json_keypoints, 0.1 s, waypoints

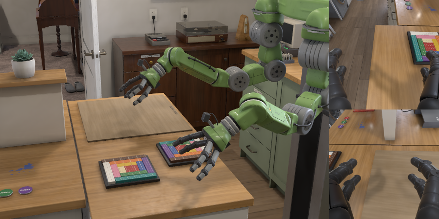R 697 -170 1055, 82 14 -56, 12 -99 -7, 99, tips 18 -58 147, 18 57 147, -18 57 147, -18 -57 147. L 632 398 1037, 82 0 -58, 0 -100 0, 126, tips 18 83 141, 18 -83 141, -18 -83 141, -18 83 141. Base. Camera 1002 1492 1641, -25 -90 -36, -96 27 0
{"right": {"points": [598.9, -187.0, 1122.6, 689.3, -111.1, 1059.3, 704.2, -229.1, 1051.1], "thumb": [18.4, -57.7, 146.6], "index": [18.4, 57.5, 147.0], "middle": [-18.4, 57.2, 146.9], "ring": [-18.4, -57.3, 147.0]}, "left": {"points": [534.4, 398.6, 1105.7, 632.5, 325.4, 1036.7, 632.5, 471.5, 1036.3], "thumb": [18.4, 83.3, 141.3], "index": [18.4, -83.1, 140.9], "middle": [-18.4, -83.3, 141.0], "ring": [-18.4, 82.9, 141.0]}, "base": [0.0, 0.0, 0.000]}

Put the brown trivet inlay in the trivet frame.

{"right": {"points": [564.5, -309.5, 1153.1, 650.8, -233.3, 1084.2, 672.0, -351.5, 1084.6], "thumb": [18.4, -57.6, 146.5], "index": [18.4, 57.8, 147.1], "middle": [-18.4, 57.7, 146.8], "ring": [-18.4, -57.7, 146.9]}, "left": {"points": [534.4, 398.4, 1105.3, 632.7, 325.8, 1036.0, 632.5, 471.9, 1036.6], "thumb": [18.4, 82.8, 141.3], "index": [18.4, -83.7, 141.2], "middle": [-18.4, -82.5, 141.9], "ring": [-18.4, 82.1, 141.9]}, "base": [-0.7, -0.8, 0.000]}
